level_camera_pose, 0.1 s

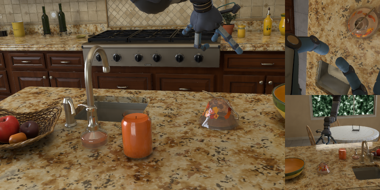R 223 203 1056, 26 86 45, -71 48 -51, 22, tips 0 -19 133, 115 0 129, 0 19 132, -115 0 129. Base. Camera 1411, -2 33 94, 100 5 0
R556551514526586545429548449022t500500500i500500500m500500500r500500500 B500500500

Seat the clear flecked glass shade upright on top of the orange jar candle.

R556557514526586545429548449022
